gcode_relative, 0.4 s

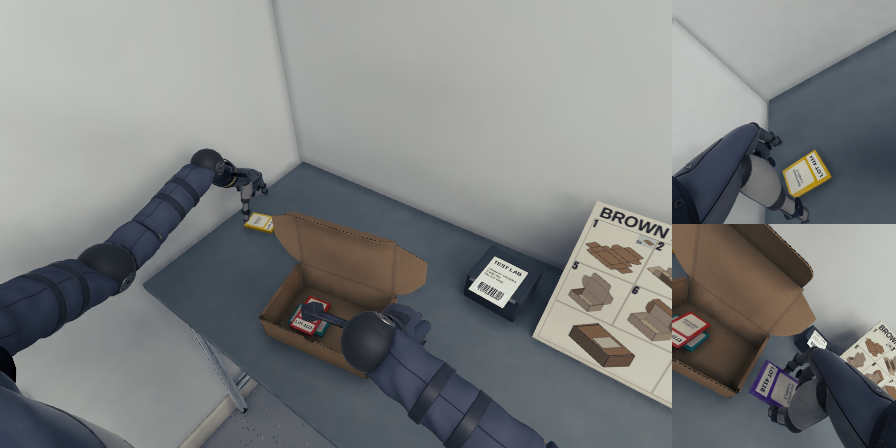R 460 -140 992, 0 0 -100, 100 -3 0, 29, tips 15 20 125, 17 84 126, 7 45 63, -10 43 56, -22 42 51. L 734 362 931, -1 -2 -100, -99 -11 1, 65, tips 15 9 124, 15 -98 126, 6 -44 74, -10 -40 66, -21 -39 59. Base. Camera 114 -277 1655, 61 39 -69, 47 -88 -9

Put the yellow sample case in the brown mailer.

T1 G91 G1 X0.0 Y0.0 Z0.0 A0.0 B0.0 C0.0 S14.9
T2 G91 G1 X2.2 Y0.6 Z-4.4 A0.5 B0.1 C0.2 S65.3
